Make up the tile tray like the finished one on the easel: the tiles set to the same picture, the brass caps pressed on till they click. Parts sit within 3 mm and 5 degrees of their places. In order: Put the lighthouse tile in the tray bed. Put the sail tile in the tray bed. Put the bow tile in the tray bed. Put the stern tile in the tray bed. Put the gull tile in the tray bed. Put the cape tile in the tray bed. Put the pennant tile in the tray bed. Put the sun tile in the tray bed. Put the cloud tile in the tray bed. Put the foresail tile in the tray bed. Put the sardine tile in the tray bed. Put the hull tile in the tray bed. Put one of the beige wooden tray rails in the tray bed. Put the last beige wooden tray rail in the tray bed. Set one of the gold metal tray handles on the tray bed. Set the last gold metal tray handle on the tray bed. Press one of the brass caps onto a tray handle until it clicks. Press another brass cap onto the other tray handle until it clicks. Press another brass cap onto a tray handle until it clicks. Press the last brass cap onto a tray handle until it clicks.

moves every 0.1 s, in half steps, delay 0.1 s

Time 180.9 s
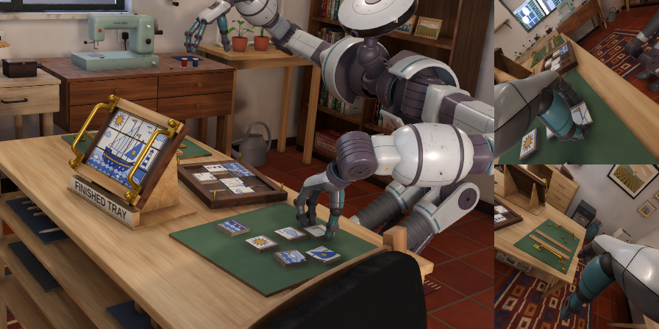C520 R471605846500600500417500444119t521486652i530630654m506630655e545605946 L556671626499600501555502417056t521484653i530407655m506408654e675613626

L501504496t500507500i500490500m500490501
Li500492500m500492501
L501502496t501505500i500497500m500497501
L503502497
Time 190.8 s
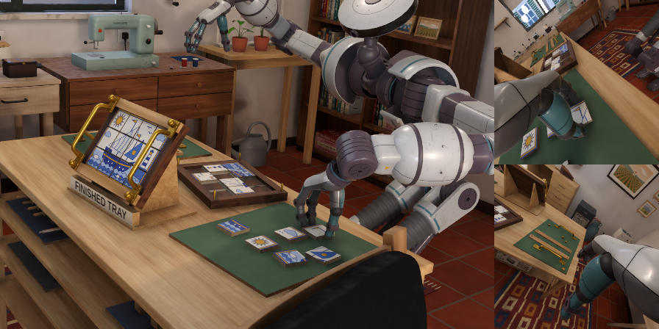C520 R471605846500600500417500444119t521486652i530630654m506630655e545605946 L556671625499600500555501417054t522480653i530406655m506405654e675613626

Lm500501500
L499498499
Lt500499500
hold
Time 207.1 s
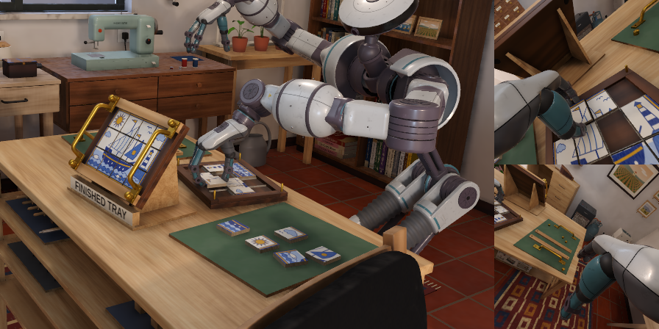C520 R471605846500600500417500444119t521486652i530630654m506630655e545604946 L487667685501600501589498545055t522480653i530405655m506405654e603604626

Lt500502500i500498500m500498500
Lt500505500i500495500m500495500
Lt500506500i500494500m500494500
hold
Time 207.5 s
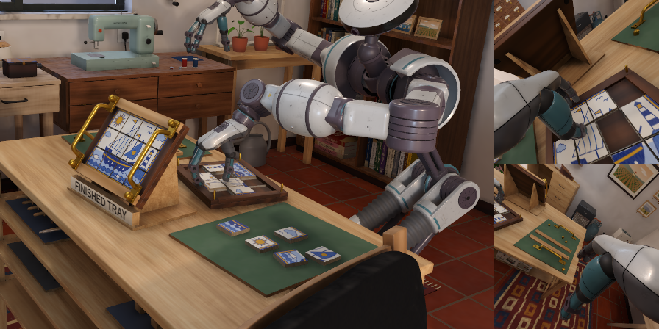C520 R471605846500600500417500444119t521486652i530630654m506630655e545604946 L487667685501600501589498545062t522483653i530401655m506401654e603604626

hold
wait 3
L500496500
L499492501
L500486503
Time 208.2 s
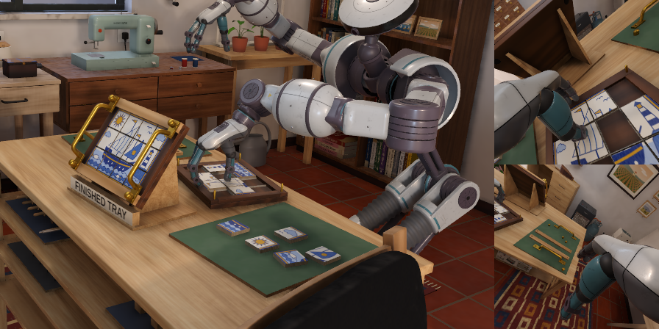C520 R471605846500600500417500444119t521486652i530630654m506630655e545604946 L487667685501600501589498545068t522486653i530398655m506398654e603604626

L501482501
L501476496
L502472491
L506476481
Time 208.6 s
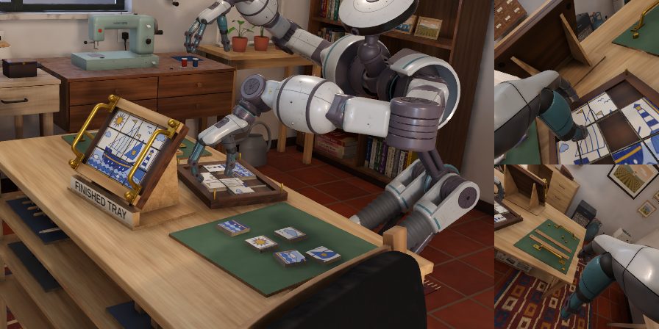C520 R471605846500600500417500444119t521486652i530630654m506630655e545604946 L487663685501600501589498545068t522486653i530398655m506398654e603603626

L511484473500498500500e525492493
L514492461e536494490
L517496451500498500500e542500489
L522498439500496500500e552504487
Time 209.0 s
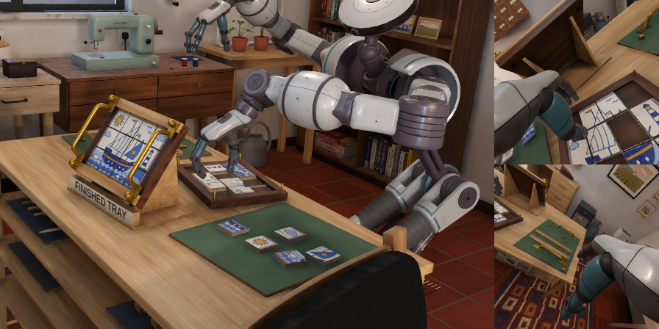C520 R471605846500600500417500444119t521486652i530630654m506630655e545604946 L489659679501600501589498546068t522486653i530398655m506398654e608602625

L530502430500494500500e556508489
L533502422500492500500e566508487
L535504416500492500500e570508488
L537500415499494501500e569508492
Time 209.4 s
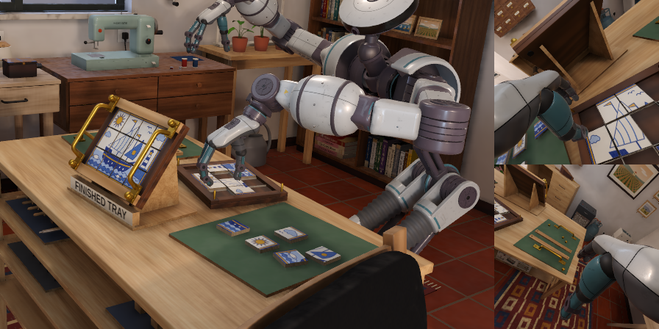C520 R471605846500600500417500444119t521486652i530630654m506630655e545605946 L496659662501600501587498550068t522486653i530398655m506398654e624604622

L538496413499494501500e566506495
L538498413500492500500
L537502415500492500500
L535502413497492500500
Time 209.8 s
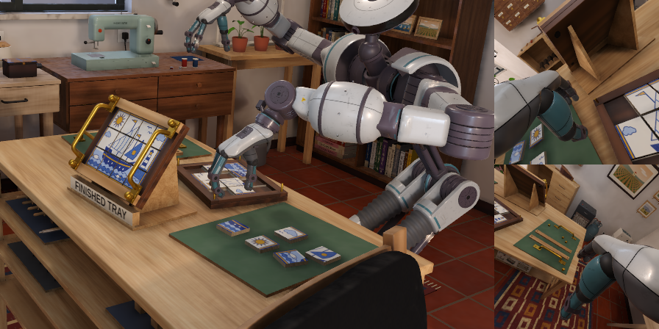C520 R471605846500600500417500444119t521486652i530630654m506630655e546604946 L503659646500600501584499554068t522486653i530398655m506398654e635605621

L535502413497492500500
L537498412499492501500
L535496413500494500500
L535498416500494500500
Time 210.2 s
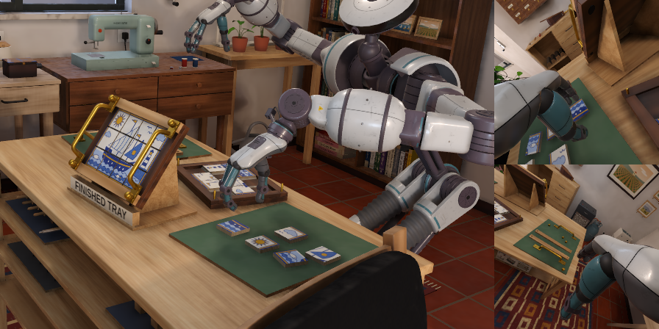C520 R471605846500600500417500444119t521486652i530630654m506630655e546604946 L512659625500600500581500559068t522486653i530398655m506398654e649608621

L533500425499494501500
L529500435497494500500
L523500442497494500500
L517504454
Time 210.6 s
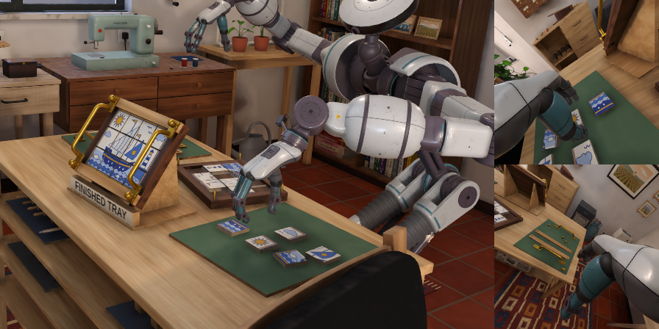C520 R471605846500600500417500444119t521486652i530630654m506630655e546604946 L519659610500600500578500562068t522486653i530398655m506398654e656609622

L517510464
L511518475
L508526483
L502530491
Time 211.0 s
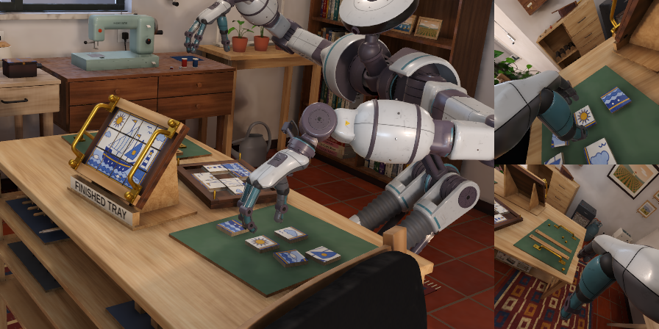C520 R471605846500600500417500444119t521486652i530630654m506630655e546604946 L521661602500600499578501563068t522486653i530398655m506398654e658610622

L500532497e501498499
L500528500
L500522500
L500520500
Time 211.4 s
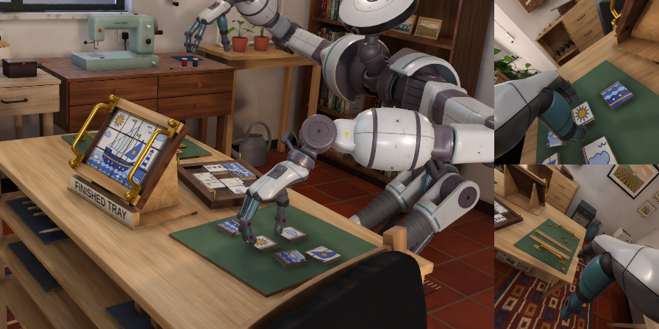C520 R471605846500600500417500444119t521486652i530630654m506630655e546604946 L522667602500600499578501563068t522486653i530398655m506398654e658610622

L499516499
L500512500
L500510500
hold
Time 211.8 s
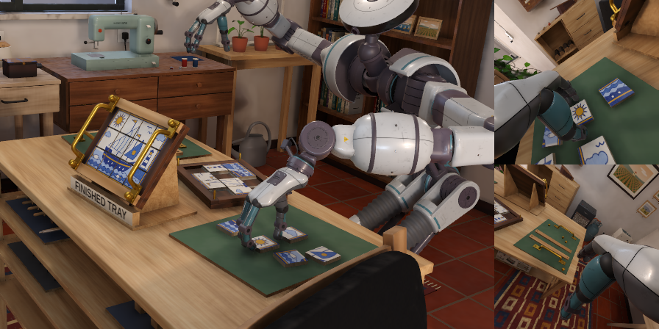C520 R471605846500600500417500444119t521486652i530630654m506630655e546604946 L522671602500600499578501563068t522486653i530398655m506398654e658610622

hold
hold
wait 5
L499500501t500495500i500503500m500503500
Lt500492500i500507500m500506500
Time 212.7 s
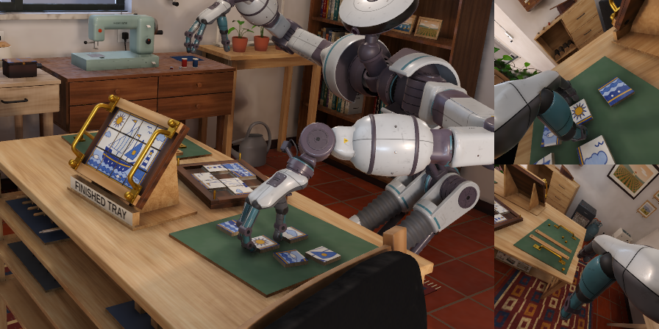C520 R471605846500600500417500444119t521486652i530630654m506630655e546604946 L522671601500600499578501563068t522486653i530398655m506398654e658610622

L499502501t500494500i500510500m500509500
Lt500496500i500505500m500505500
Lt500501500i500499500m500505500
L500504500t500498500i500502500m500499500
Lt500494499i500505499m500500499
Li500504499
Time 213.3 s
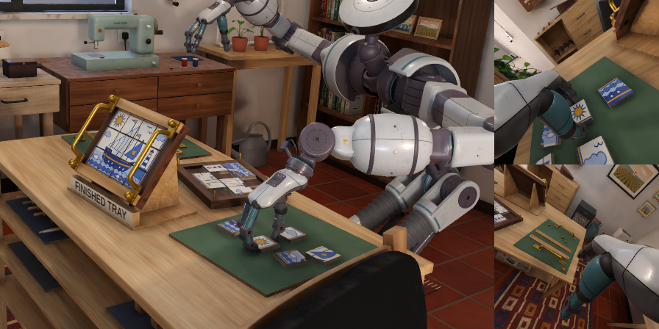C520 R471605846500600500417500444119t521486652i530630654m506630655e546604946 L521671602500600499578501563056t521481654i530405655m506405655e658610622

Lt500493499i500504499m500502500
hold
L500502500
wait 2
L500500500
hold
L500496500
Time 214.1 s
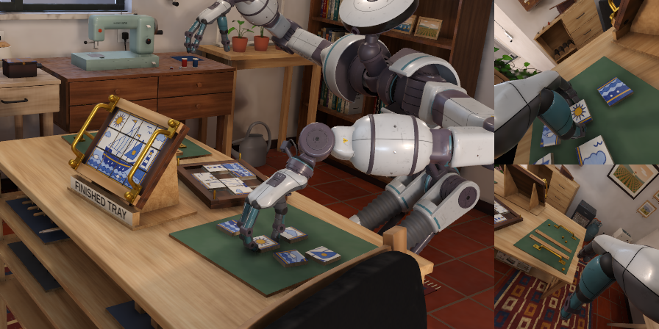C520 R471605846500600500417500444119t521486652i530630654m506630655e546604946 L521672602500600499578501563054t521480653i530406654m506405654e658610622

L500492500
L500488500
L500486500
L500486500
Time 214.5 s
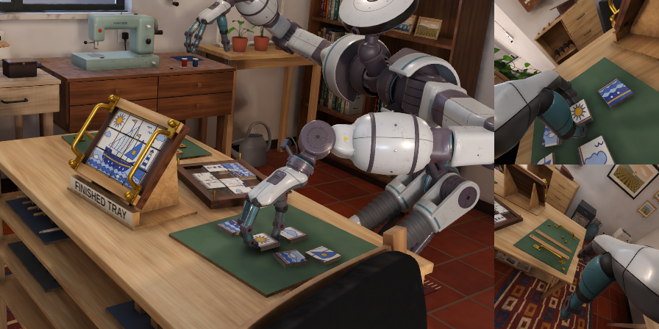C520 R471605846500600500417500444119t521486652i530630654m506630655e546604946 L521669602499600499578501563054t521480653i530406654m506405654e658610622

L497488503
L492492506
L488498511
L487500515t502494500
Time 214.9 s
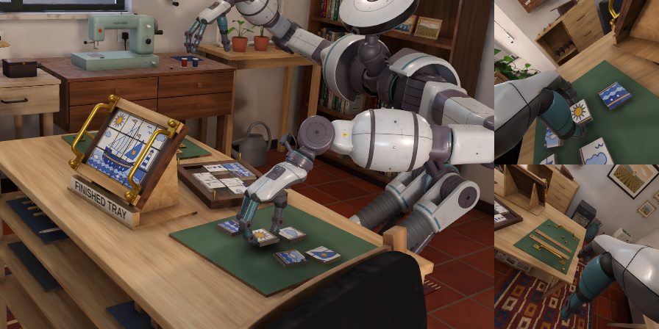C520 R471605846500600500417500444119t521486652i530630654m506630655e546604946 L520668603499600499578501563054t521480653i530406654m506405654e657610622

L483500519500498500500
L479498524
L475498528500498500500
L471500533500496500500e469490496
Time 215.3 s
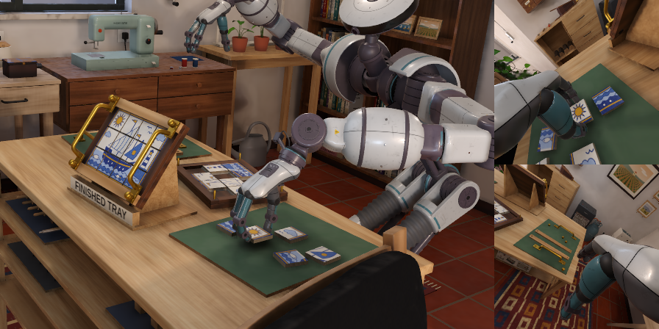C520 R471605846500600500417500444119t521486652i530630654m506630655e546604946 L516668608499600499577501564054t522480653i530406654m506405654e652610622

L469500534500496500500
L472498531500496500500
L475500528
L476500524500498500500
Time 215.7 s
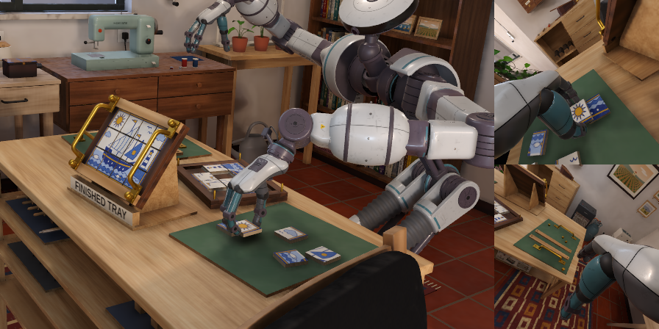C520 R471605846500600500417500444119t521486652i530630654m506630655e546604946 L510668615499600499575501566054t522480654i530406654m506405654e645608621

L478500521
L485500516t499494499m500502499
L489500512
L493502507
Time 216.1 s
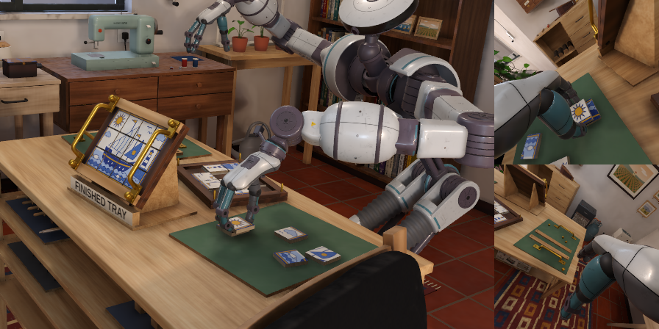C520 R471605846500600500417500444119t521486652i530630654m506630655e546604946 L506668618500600499575501566054t522480653i530406654m506405654e641608621

L496504504
L499504501
L500504500
hold
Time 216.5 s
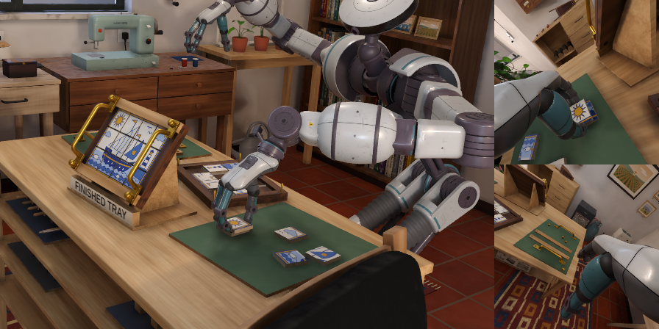C520 R471605846500600500417500444119t521486652i530630654m506630655e546604946 L505669619499600499575501566054t521480653i530406654m506405654e641609621

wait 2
L500500500t500497500i500502500m500501500
Lt501500500i500501500m500501500
Lt500501500i500499500m500499500
hold
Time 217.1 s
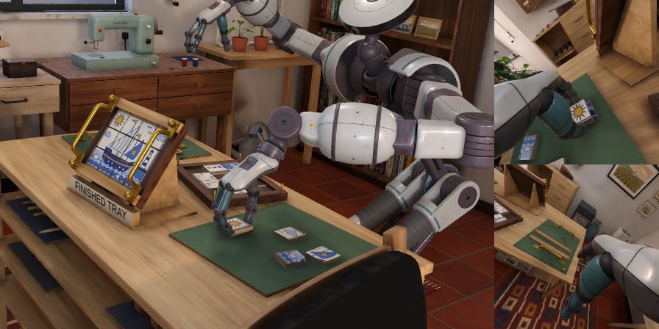C520 R471605846500600500417500444119t521486652i530630654m506630655e546604946 L505669619499600499575501566055t522481653i530405654m506405654e641609621

Lt500501500i500498500m500498500
Lt500501500m500498500
Lt500502500i500498500
Lt500501500
hold
L500502500m500499500
hold
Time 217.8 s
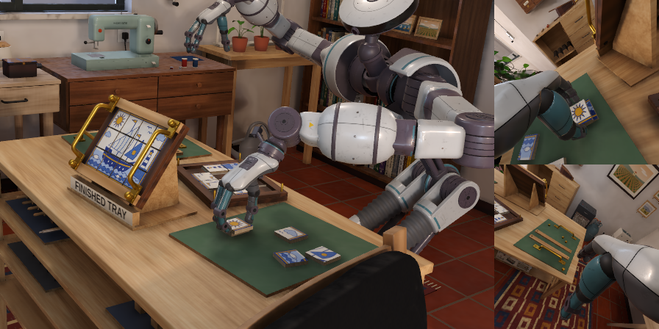C520 R471605846500600500417500444119t521486652i530630654m506630655e546604946 L505669619499600499575501566060t521483653i530403654m505402654e641609621

L500502500
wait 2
L500502500t500498500i500501500m500501500
L500504500t500494500i500505500m500505500
hold
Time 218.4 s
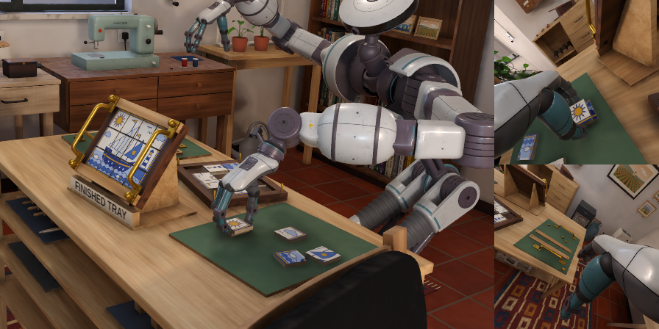C520 R471605846500600500417500444119t521486652i530630654m506630655e546604946 L505669619499600499575501566059t522482653i530403654m505402654e641609621

Lt499500500i499500500m500505500
Lt500497500i499501500m501500500
Lt500493499i500503500
hold
Li500504499m500502499
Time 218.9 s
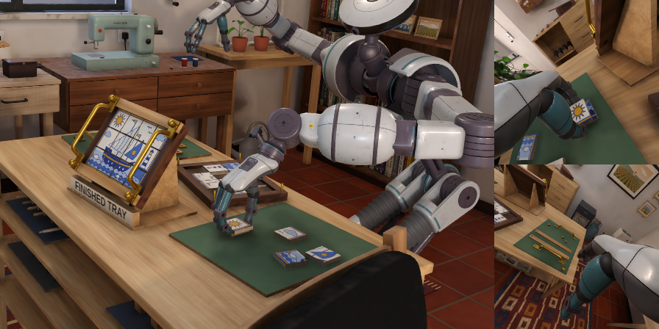C520 R471605846500600500417500444119t521486652i530630654m506630655e546604946 L505670619499600499575501566055t521480653i530405655m506404655e641609621

Lm499503499
Li500504500
hold
L501496499
L501494499
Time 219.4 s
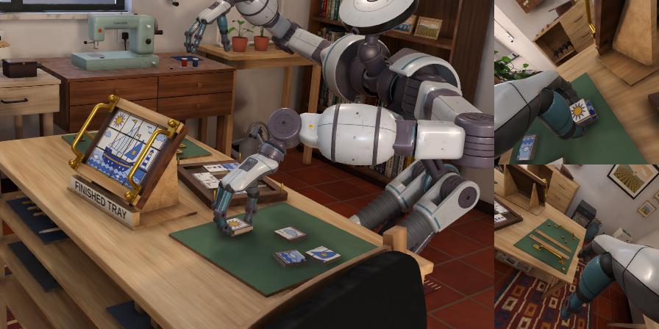C520 R471605846500600500417500444119t521486652i530630654m506630655e546604946 L506669619499600499575501566055t521479653i530405655m505404654e641609621

L500490500
L500486500
L500480503
L502478504
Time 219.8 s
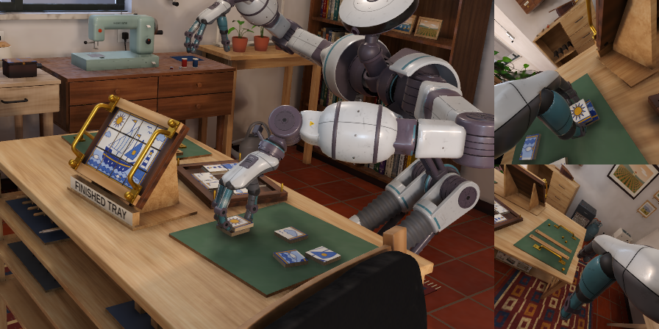C520 R471605846500600500417500444119t521486652i530630654m506630655e546604946 L506667619499600499575501566055t521479653i530405655m505404654e641609621

L502480510500502500500
L502486518500506500500
L503490527500514500500e506488500
L503494532501520499500e507492501
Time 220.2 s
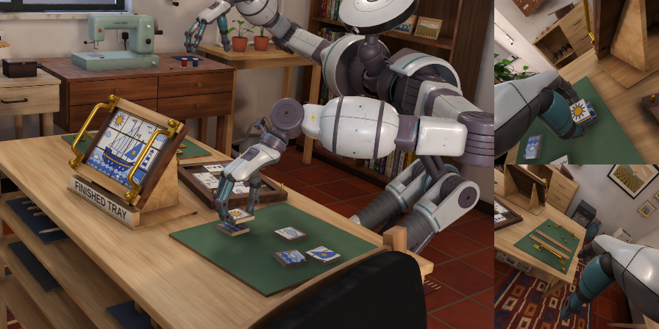C520 R471605846500600500417500444119t521486652i530630654m506630655e545604946 L506664623499600499578501562055t521479653i530405655m505404654e642607621

L502496534500524500500e510500501
L503500535500530500500
L506504532500534500500
L504500531501534501500
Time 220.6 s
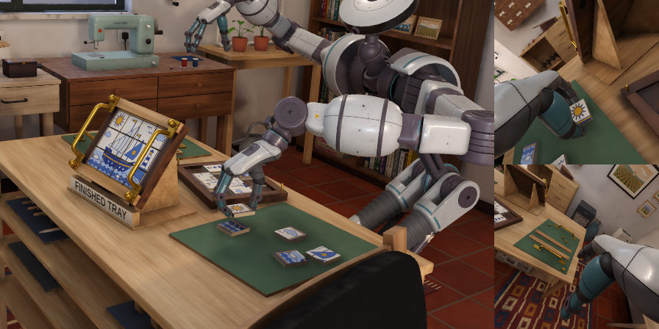C520 R471605846500600500417500444119t521486652i530630654m506630655e546604946 L507663630500600499590501545055t521479653i530405655m505404654e645607621

L503500532503534500500
L503500532501536499500
L503500532500536500500
L505500534501534501500
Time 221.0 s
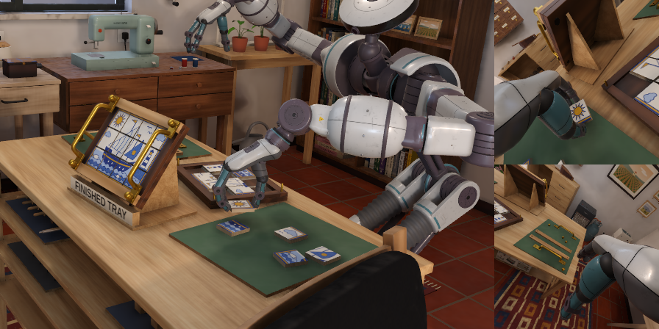C520 R471605846500600500417500444119t521486652i530630654m506630655e546604946 L507663636500600499597501523055t521479653i530405655m505404654e646608621

L505498534501534501500
L503498532503534500500
L500500533501536499500
L499502534501536499500e491494498
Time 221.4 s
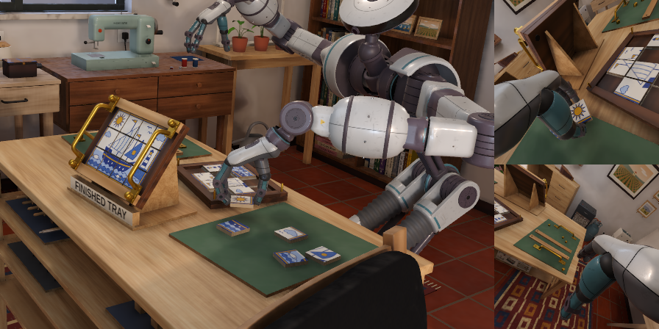C520 R471605846500600500417500444119t521486652i530630654m506630655e546604946 L508663644499600499600501494055t521479653i530405655m505404654e647609621

L499500534500534500500
L499496531501534501500
L496496531503534500500
L497502530501534499500
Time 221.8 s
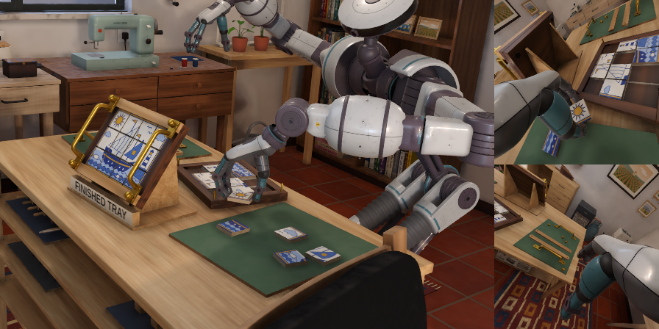C520 R471605846500600500417500444119t521486652i530630654m506630655e545605946 L508663651499600500595501469055t521479653i530405655m505404654e644608621

L493502532501536499500
L490500532500536500500
L489498530500534500500
L489498530501534499500e465496500
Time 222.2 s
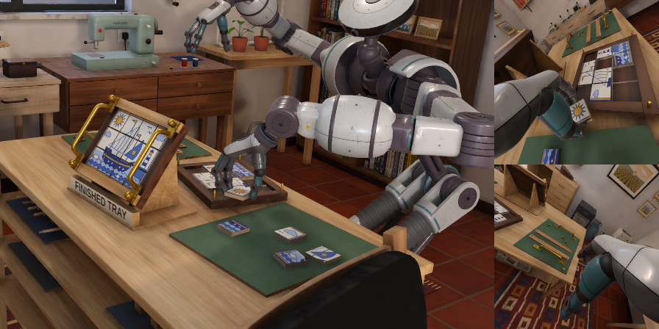C520 R471605846500600500417500444119t521486652i530630654m506630655e545605946 L506663657499600499585501447055t521479653i530405655m505404654e639609621

L486500530501534499500e458494502
L483502528500534500500
L480502525500534500500
L476500524501534499500
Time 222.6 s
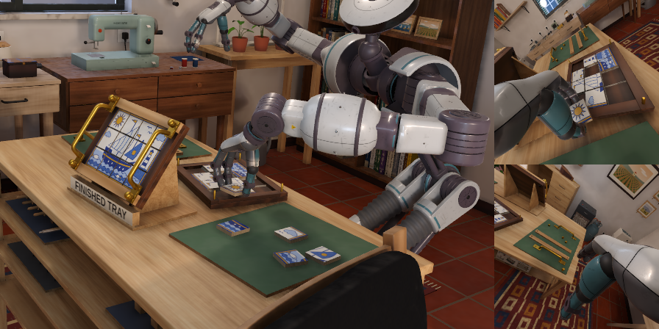C520 R471605846500600500417500444119t521486652i530630654m506630655e546604946 L503663664498600500566501425055t521479653i530405655m505404654e628609621

L473500524501532499500
L473500524500528500500
L477500522500520500500
L480502519500514500500e465496506
